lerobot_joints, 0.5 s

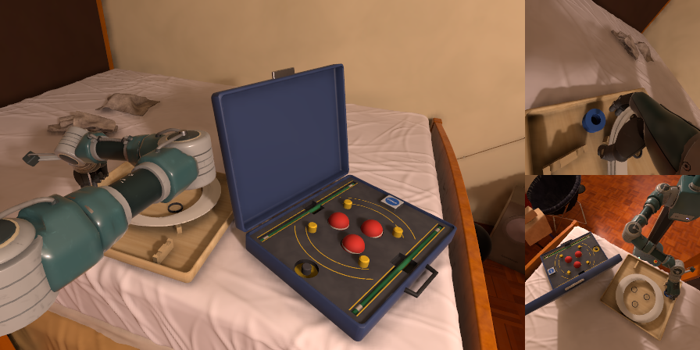R joints 86 26 -98 96 54 -58 59, 590 49 74, 0 0 -100, 92 40 0, 67, tips 15 6 124, 24 87 126, 6 87 126, -10 40 66, -21 39 59. Torso joints 578. Base. Camera -179 -452 648, 85 2 -53, 5 -100 4
{"j1.pos": 86.2, "j2.pos": 25.7, "j3.pos": -98.4, "j4.pos": 95.6, "j5.pos": 54.0, "j6.pos": -57.7, "j7.pos": 58.8, "grip.pos": 69, "thumb_x.pos": 14.6, "thumb_y.pos": 5.7, "thumb_z.pos": 124.2, "index_x.pos": 24.1, "index_y.pos": 87.1, "index_z.pos": 125.7, "middle_x.pos": 6.3, "middle_y.pos": 87.5, "middle_z.pos": 125.7, "ring_x.pos": -9.7, "ring_y.pos": 40.1, "ring_z.pos": 66.1, "little_x.pos": -21.0, "little_y.pos": 38.7, "little_z.pos": 59.2, "t1.pos": 577.9, "forward.pos": 0.0, "left.pos": 0.0, "turn_left.pos": 0.0}

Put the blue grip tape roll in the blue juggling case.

{"j1.pos": 84.0, "j2.pos": 21.1, "j3.pos": -98.4, "j4.pos": 90.8, "j5.pos": 52.0, "j6.pos": -56.8, "j7.pos": 59.8, "grip.pos": 70, "thumb_x.pos": 14.7, "thumb_y.pos": 5.2, "thumb_z.pos": 124.2, "index_x.pos": 24.1, "index_y.pos": 87.3, "index_z.pos": 125.7, "middle_x.pos": 6.3, "middle_y.pos": 87.6, "middle_z.pos": 125.8, "ring_x.pos": -9.8, "ring_y.pos": 40.2, "ring_z.pos": 66.2, "little_x.pos": -20.6, "little_y.pos": 38.7, "little_z.pos": 59.1, "t1.pos": 577.4, "forward.pos": 0.0, "left.pos": 0.0, "turn_left.pos": 0.0}
